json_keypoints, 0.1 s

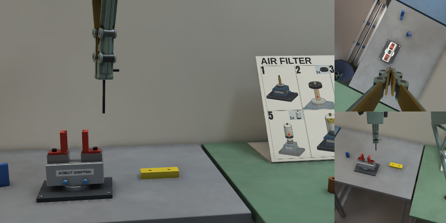R 599 -611 256, 4 1 -100, 31 -95 0, 4. Camera 597 257 336, -15 -97 -20, -99 15 0
{"arm": {"points": [594.4, -611.6, 376.4, 595.3, -599.3, 256.4, 602.6, -621.9, 256.5]}}

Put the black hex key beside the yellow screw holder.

{"arm": {"points": [556.5, -626.1, 376.4, 554.9, -615.6, 256.4, 566.2, -632.1, 256.5]}}
